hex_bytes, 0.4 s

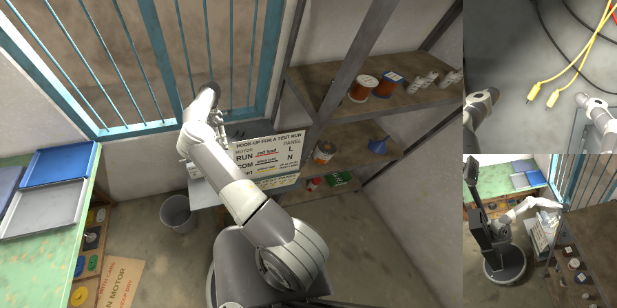R -91 822 717, 3 99 -11, 30 -11 -95, 109, tips 0 -71 176, 30 125 157, 0 62 178, -30 125 156. Base. Camera 869, 0 81 58, 100 0 0

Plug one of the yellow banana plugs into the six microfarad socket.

7FE8068C57FC7FE81B7BA8008807F48008008008007437B3800800800800800800
